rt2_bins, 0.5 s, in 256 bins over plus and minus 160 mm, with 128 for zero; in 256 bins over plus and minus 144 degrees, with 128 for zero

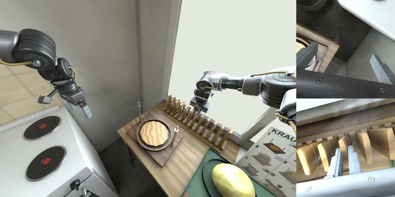R 653 -293 173, 19 -17 -97, -66 -75 1, 12. L 442 363 342, 0 0 -100, 41 91 0, 110. Base. Camera 136 8 684, 78 7 -62, 9 -100 0

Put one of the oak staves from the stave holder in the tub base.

0 125 130 157 128 128 128 254 128 128 128 128 128 128 0 128 128 128
